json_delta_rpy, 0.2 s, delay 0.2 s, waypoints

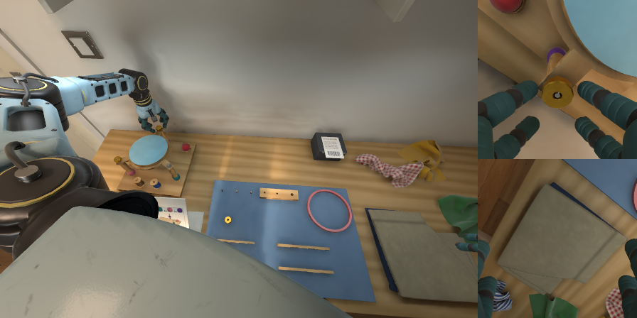R 378 -439 283, 0 0 -100, 50 87 0, 112, tips 19 -66 131, 19 66 131, -19 66 131, -19 -66 131. L 423 606 138, 3 6 -100, -88 47 0, 33, tips 19 25 131, 19 -24 131, -19 -24 131, -19 24 131. Base. Head 29 57. Camera 114 34 718, 47 26 -84, 48 -88 0

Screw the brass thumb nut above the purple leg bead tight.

{"right": {"position": {"x": 0.2, "y": -0.4, "z": -0.2}, "rotation": {"roll": 0.1, "pitch": 0.0, "yaw": 0.1}, "index": {"index_x": 0.0, "index_y": -0.1, "index_z": 0.0}, "middle": {"middle_x": 0.0, "middle_y": -0.1, "middle_z": 0.0}, "ring": {"ring_x": 0.0, "ring_y": 0.1, "ring_z": 0.0}}, "left": {"position": {"x": -11.4, "y": 1.6, "z": 0.4}, "rotation": {"roll": 0.1, "pitch": 0.1, "yaw": 37.2}, "thumb": {"thumb_x": 0.4, "thumb_y": 0.0, "thumb_z": -0.5}, "index": {"index_x": 0.0, "index_y": -0.7, "index_z": -0.2}, "middle": {"middle_x": 0.0, "middle_y": -0.2, "middle_z": -0.5}, "ring": {"ring_x": 0.0, "ring_y": -0.4, "ring_z": -0.1}}, "head": {"pan": 0.0, "tilt": -0.1}}
